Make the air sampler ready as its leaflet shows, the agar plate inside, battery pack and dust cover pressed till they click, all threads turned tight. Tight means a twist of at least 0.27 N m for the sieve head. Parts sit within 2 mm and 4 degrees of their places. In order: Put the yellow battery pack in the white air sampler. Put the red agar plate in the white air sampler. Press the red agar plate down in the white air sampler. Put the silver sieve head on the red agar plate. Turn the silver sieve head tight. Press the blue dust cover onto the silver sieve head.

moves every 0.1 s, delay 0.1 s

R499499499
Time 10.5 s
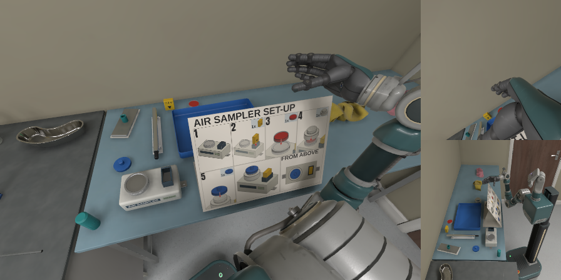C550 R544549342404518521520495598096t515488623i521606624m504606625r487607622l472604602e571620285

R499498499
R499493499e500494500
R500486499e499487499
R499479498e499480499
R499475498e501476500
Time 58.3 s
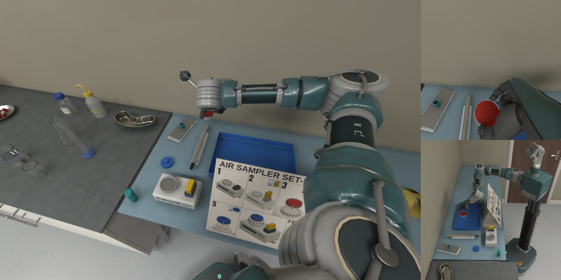C550 R491611379469593522557500582033t515514624i516578626m506545563r490543556l478542551e572554326

B496497490
B490494476
B484489460
R504498498500500500500 B478486446
B473483435
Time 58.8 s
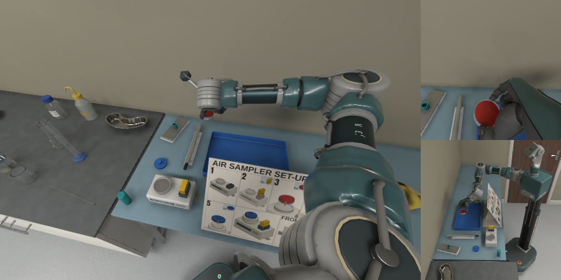C550 R492611379469593522557500582033t515514624i516578626m506545563r490543556l478542551e577553323

B469482427
B467481422
B467481421
B469482424
B471483431
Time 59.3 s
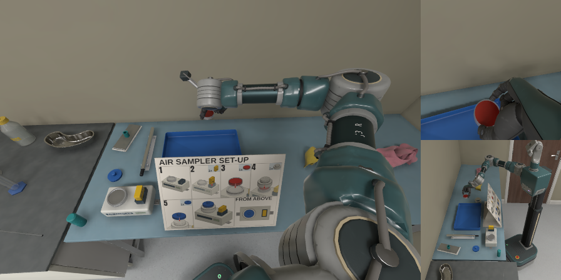C550 R491610379469593522557500582033t515514624i516578626m506545563r490543556l478542551e576553323

B475485440
B480488452
B487492466
B493496482
hold
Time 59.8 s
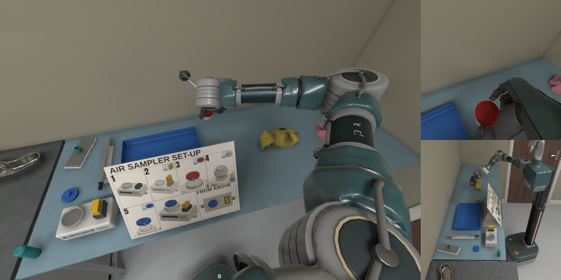C550 R491610380469593522557500582033t515514624i516578626m506545563r490543556l478542551e571554326

R498500499
hold
hold
hold
hold
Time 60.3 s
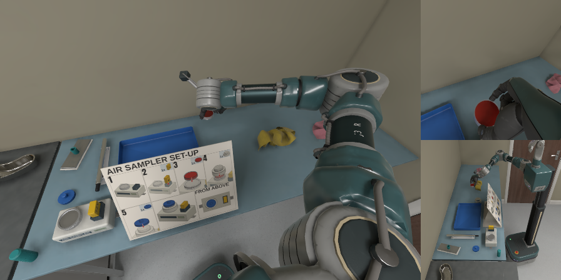C550 R491611379470593522557500582033t515514624i516578626m506545563r490543556l478542551e572554326

hold
hold
R499499498
R495497495500499500500
R490493491500497500500
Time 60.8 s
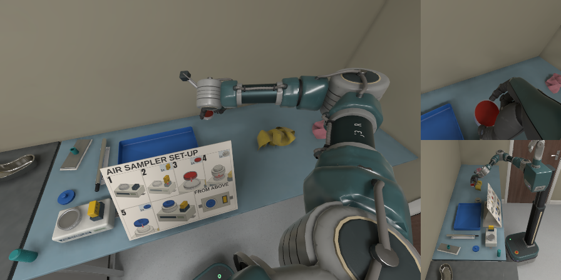C550 R491610379469593521557500582033t515514624i516578626m506545563r490543556l478542551e571554326

R480488484500495500500
R470483478500493500500
R460478471500491500500
R454475467500489500500
R452476464500488500500e470488512
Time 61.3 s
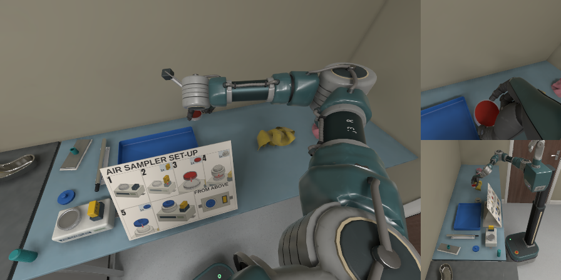C550 R475602368467593517546500589033t515514624i516578626m506545563r490543556l478542551e563552330

R451479464500488500500e467487512
R450485464500488500500e463489511
R449490462500488500500e461496511
R449495462500488500500e457497509
R448497462500488500500e454497507
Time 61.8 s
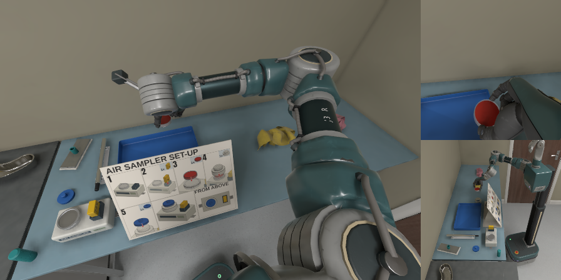C550 R451595349464593510526499596033t515514624i516578626m506545563r490543556l478542551e543547336

R448501462500488500500e452498504
R448499462500489501500e453500502
R449499462500489501500e453500499
R448499462500488500500e452499496
R448500462500488500500e452499493
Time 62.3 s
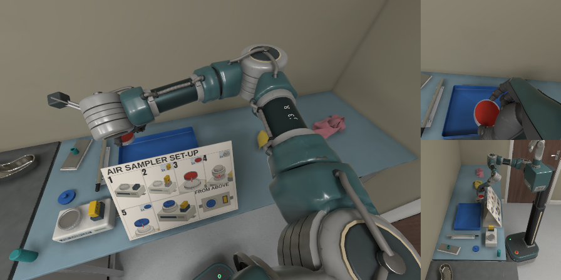C550 R425595330463593503506500600033t515514624i516578626m506545563r490543556l478542551e518546336

R448499462500488500500
R449499462500488500500
R449499462500488501500e453503484
R448500462500489501500e455502482
R449501463500489501500e456501479
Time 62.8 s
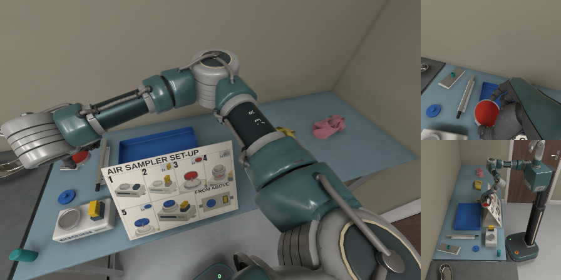C550 R399595311463593495486500599033t515514624i516578626m506545563r490543556l478542551e494547329

R455508466500488500500e464506481
R463516472500488501500e472512484
R474530481500488501500e483518490
R483543489500489501500
R493555496501489500500
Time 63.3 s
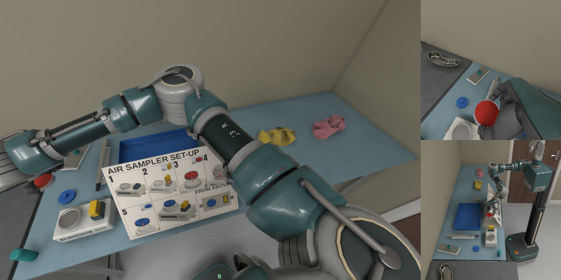C550 R383606299465593487466500594033t515514624i516578626m506545563r490543556l478542551e481552322

R499561499500488500500e504534501
R502565501500488500500e506532501
R502564501500489501500e506533499
R502558501500490501500e506532498
R502548501500491500500e505527497
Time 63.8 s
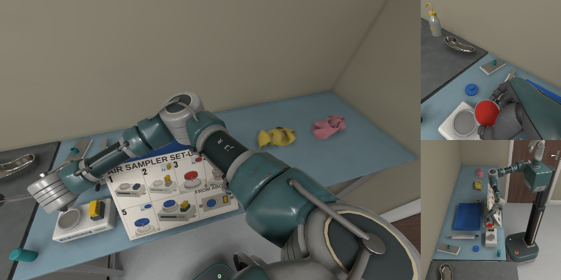C550 R382637298468593480448500586033t515514624i516578626m506545563r490543556l478542551e483569321

R502534501501494500500e503519497
R502522500500496500500
R501510499
hold
R500500499
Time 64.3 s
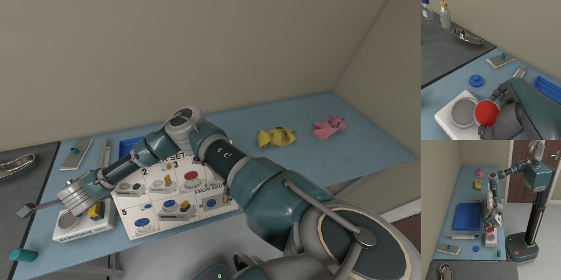C550 R382647298469593478443500582033t515514624i516578626m506545563r490543556l478542551e484575321

R500500499
hold
hold
hold
R501500500
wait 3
R497501496
R494502494
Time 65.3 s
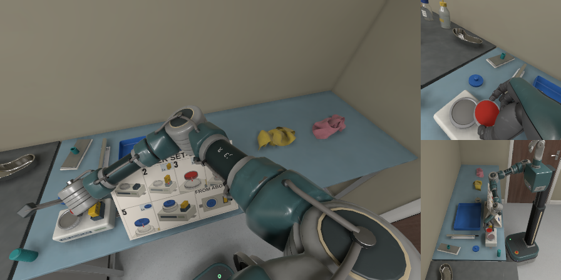C550 R382647298469593478443500582033t515514624i516578626m506545563r490543556l478542551e484575320

R488503490501500500500
R484504488
R482506485e487518483
R483507486e490523482
R489508490e494521485
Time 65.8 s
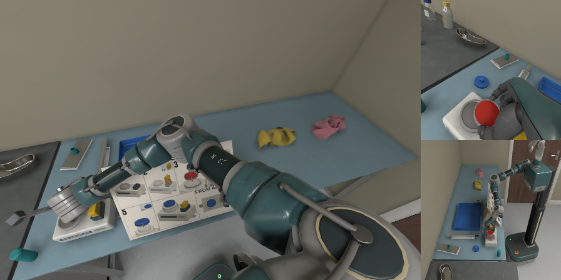C550 R375649293470593479443500582033t515514624i516578626m506545563r490543556l478542551e479581314

R493507494e496515489
R498506497e500514493
R500504498e501511496
hold
hold
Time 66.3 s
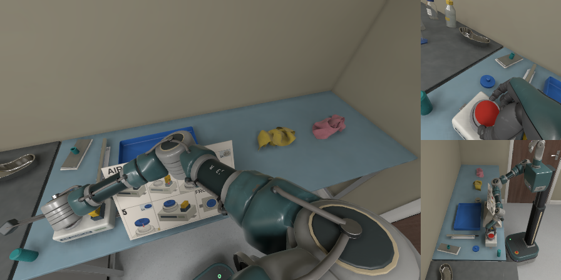C550 R372652291469593479443500582033t515514624i516578626m506545563r490543556l478542551e478587311

R500500499
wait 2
R500500498
R500502498e501506497
R500504499e502510495
R501505500e504511496
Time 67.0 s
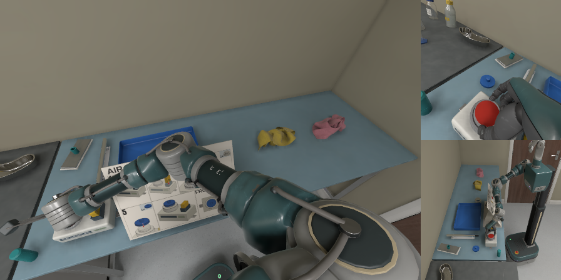C550 R372653291469593479443500582033t515514624i516578626m506545563r490543556l478542551e479589310

R501504500e502510496
R500499499e499498500
R500499499
hold
hold
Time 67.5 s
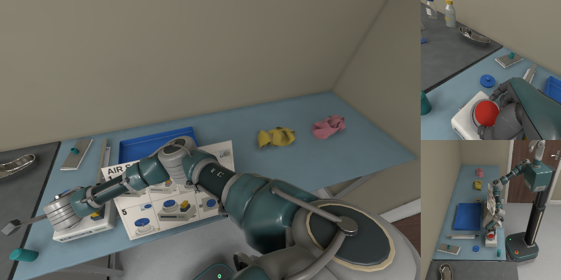C550 R372654291469593479443500582033t515513624i516578626m506545563r490543556l478542551e479590309

hold
hold
R501500499
R501502499e501505498
R502503499e503509497
R500500499e500501499
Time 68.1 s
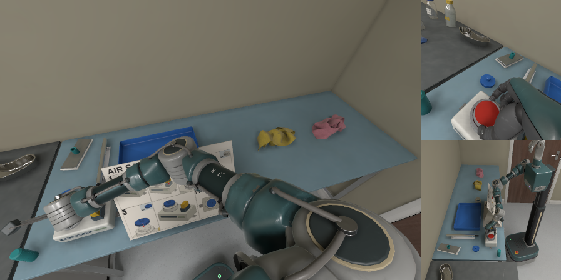C550 R372654291469593479443500582033t515514624i516578626m506545563r490543556l478542551e479591309

R500499499e498496501
hold
hold
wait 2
R501500499t501515499i500485498
Rt501507499i500493499
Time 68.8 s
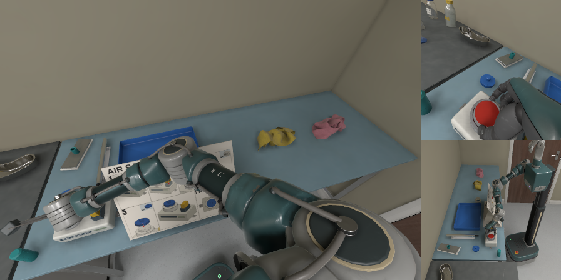C550 R372653291469593479443500582033t515514624i516578626m506545563r490543556l478542551e479590309

Rt500500499i501500500
R501500500t500499500i501501500
Rt500499500i501502500
Rt500498500i500502500
Rt500497500i500503500
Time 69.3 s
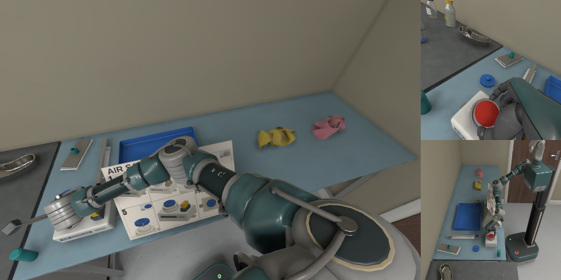C550 R372654291469593479443500582037t515511624i516581626m506545563r490543556l478542551e479590309

Rt500496500i500505500m500499505r500500503l500499501
Ri499504500m500500506r500498506l501498505
Rt500499500m500500506r500499504l500498504
Rm500500506r500498505l501498504
R500497499m500499505l501499504
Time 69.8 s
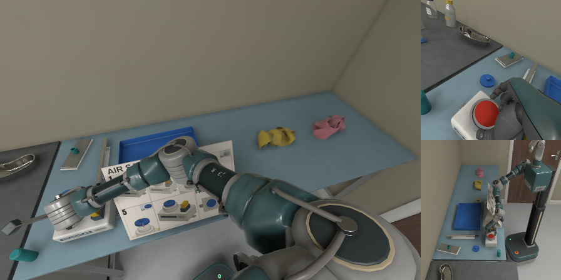C550 R372654291469593479443500582042t515508624i515585626m506544570r490542562l478539555e479590310

R501494498r500498503e501503499
R503486500500499500500r500500502l500500503e506504502
R506477502500497499500i500501500m500500501r500500502e509499508
R511465507501494499500t500494501i500506500e513486519
R518457511501491499500t500493501i500508500e518477527
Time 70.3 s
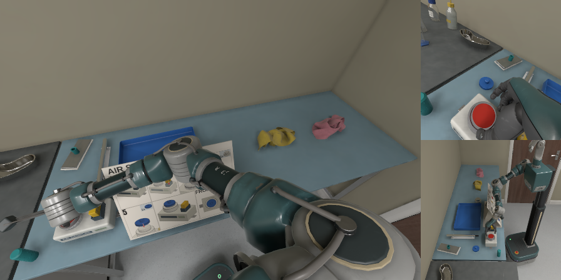C550 R375645292471593478440500580044t515506624i515587626m506543574r490540566l478539559e483589313

R524450516502488498500t500494500e524469532
R529448518502485498500e529465533
R531446519502483498500e534462532
R533445519502482498500e535461528
R533445519502482497500
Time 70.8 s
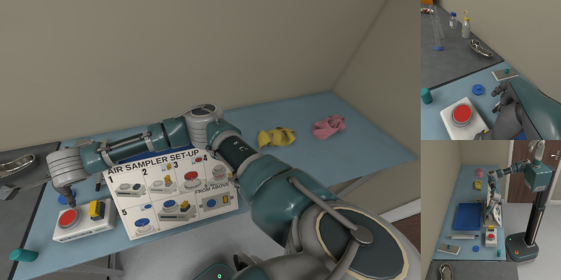C550 R389620302479595475422499562053t515500624i515593626m506543574r490540566l478539560e498572329

R532445519502483497500
R533450520503483498500
R536455522503483499500
R542466525503482498500
R547477528503482498500e546489507
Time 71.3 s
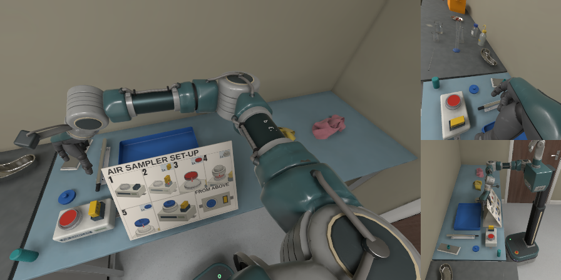C550 R407597314490597476407499536053t515500624i515593626m506543574r490540566l478539560e517558336

R551488530503482498500e550495505
R554495532503483499500e551502501
R556499533503483499500e550505498
R556499534503483499500
R556501533503482499500
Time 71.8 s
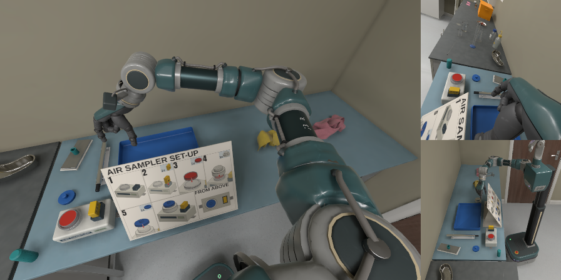C550 R434594331498598480400499507053t515500624i515593626m506543574r490540566l478539560e541558336

R556499533503482500500
R556500533504482500500
R556502533504483499500e530502491
R553508531504483500500e524501492
R549516529503482500500
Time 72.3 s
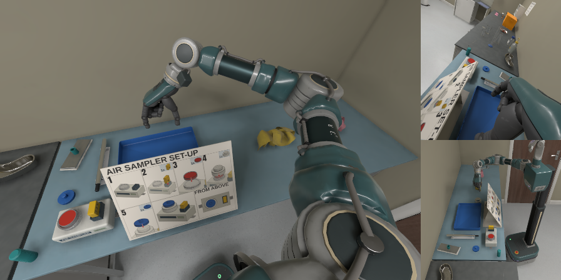C550 R462595349502599486403499477053t515500624i515593626m506543574r490540566l478539560e558560332

R543528525503482500500
R538539522504483500500
R534548519504483501500
R532553518504482501500
R530555517504482501500e496516499
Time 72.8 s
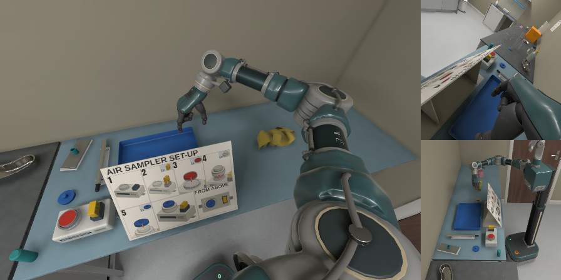C550 R481615361503600492414499449053t515500624i515593626m506543574r490540566l478539560e563567329

R530556517504483501500e493516500
R530555517503483501500e488518501
R531555517503483501500e485519501
R529551516503484502500e482518502
R526544514503486502500e481516502
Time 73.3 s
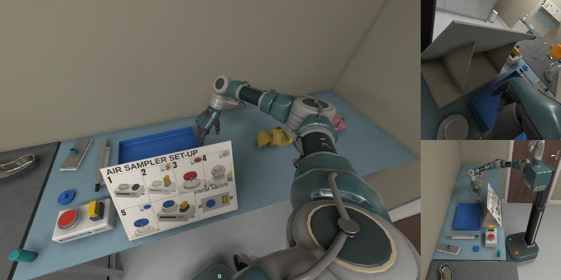C550 R496643370501600498433499426053t515500624i515593626m506543574r490540566l478539560e557576329

R519533509503489501500
R512522506502492500500
R507512502501496500500
R503504500501498500500
hold
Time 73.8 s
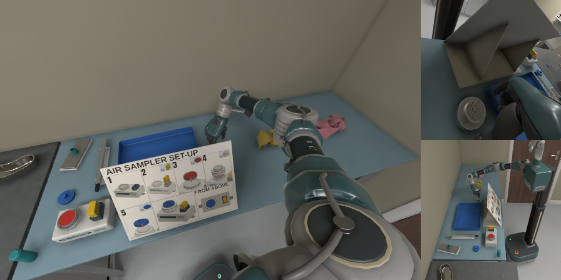C550 R503654374500600500442500418053t515500624i515593626m506543574r490540566l478539560e552580329

hold
hold
R499499499
hold
Ri500501500m500500501
Rt500497500i502504500m499501513
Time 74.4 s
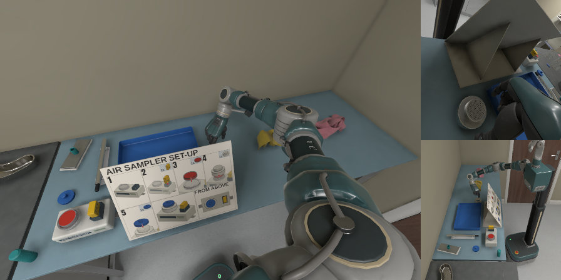C550 R502654374500600500443500418053t515500624i515593626m506543574r490540566l478539560e552580329

Rt500492500i506509500m498512534
Rt500489499i506509499m499542546
Rt500491499i506507499m501555535
Rm502548515
Rm501526502
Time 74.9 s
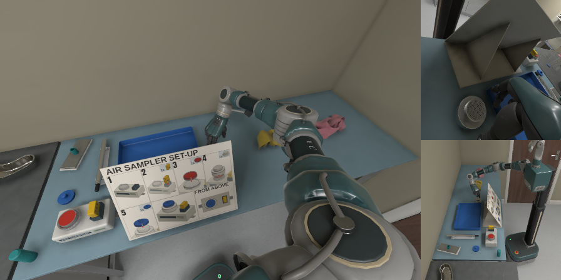C550 R502654374500600500443500418093t515488623i522604625m505589625r490540566l478539560e552580329

Rm500511500
Rt500502501i500498501m500500499
R500502497t500508501i500491501m500492500
R500506494t500513501i500486501m500488500
R501513491t500513501i500489500m500488500
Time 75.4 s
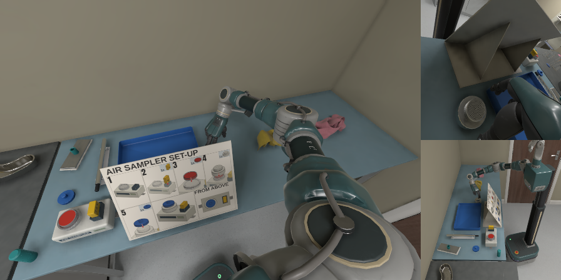C550 R502654374500600500443500418092t515492624i523599626m506600625r490540566l478539560e552580329

R502520489t500504501i500502500m500499500
R503523490t500509500i500499501m500496500r500500498l501501498
R501521493t500494498i500497500m500496500r500500501l501500500
R500515496t500499499i500498499r500500501
R499510498t500499499i501500499r500500501l500500501
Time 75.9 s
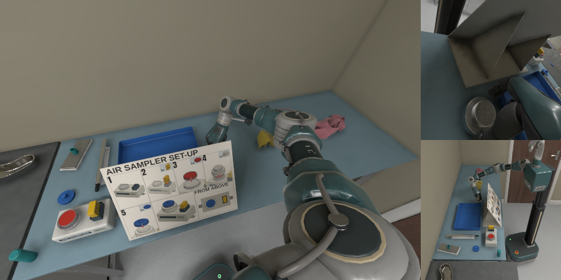C550 R503664370500600500442500418074t515502625i523591626m506590625r490540566l479539559e551585328

R500505499i501498499
Rt500503500i500497500
Rt500509501i499495501m500495500r500500499l500500499
Rt501518500i499491501m500489499r500500497l500500497
Rt500502500i500495500m500496500r500500501l500500501
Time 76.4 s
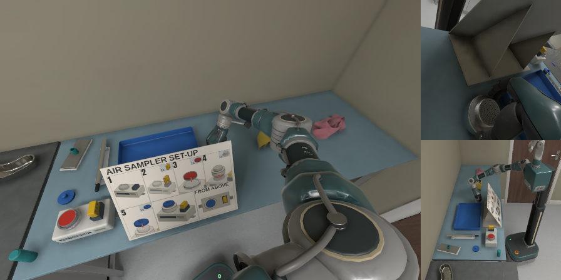C550 R503666370500600500442500418064t515508625i523587626m506586625r490540566l479539559e551586328

Rt500499499m500495500r500500501l500500501
Rt499496499i501496499m500496500
Rt500498499
R500499498t500498500i500495500m500501500
Ri500495500
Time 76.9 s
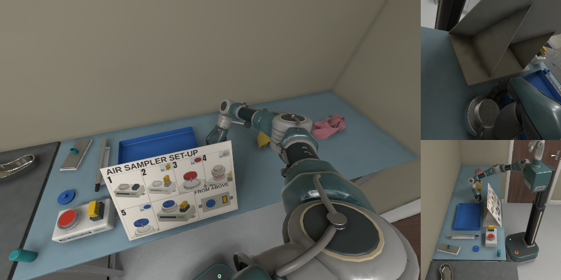C550 R503666370500600500442500418054t515510624i524579625m506578625r490540566l478539559e551586328

Ri500495500
Rt500502500i499500500m501500500
Rt501515499i499495499m500493499r500500499l501500499
Rt501527496i499490498m500488497r500500497l501500497
Rt502532493i499485497m499485496
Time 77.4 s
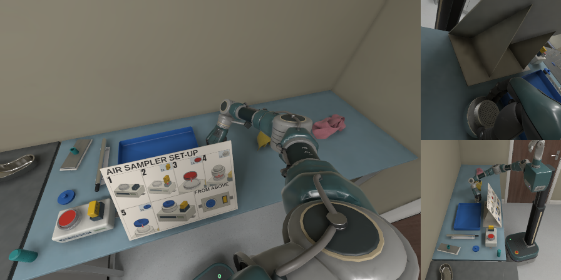C550 R503666370500600500442500418048t515513624i523576625m506577625r490540565l479539559e551586328

Ri499484497r500500497l501500497
Rt502531492i498481496m500484496r500500497l501501498
Rl501501498
Ri498482496r500500497l500500498
Rl500500498
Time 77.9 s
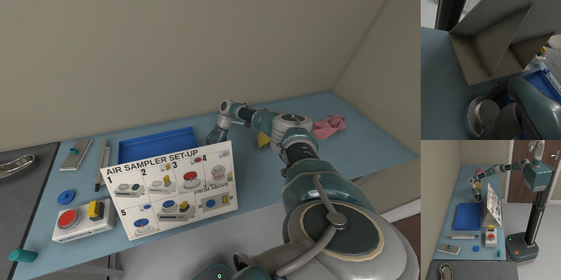C550 R503666370500600500442500418046t515515624i524574625m506576625r490540561l479540555e551586328

Rt503532492r500501497l500500498
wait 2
R499498498r500501498l500501499
hold
R500498498
Rr499501499l500501499
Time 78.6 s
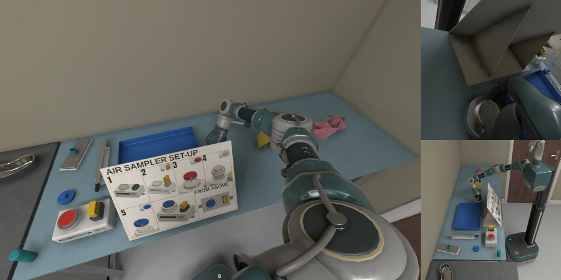C550 R503666370500600500442500418046t515515624i524574625m507576625r490542557l479541552e551586327

hold
hold
R499496498
R499493498
R500485498500499500500
R500476498500498500500
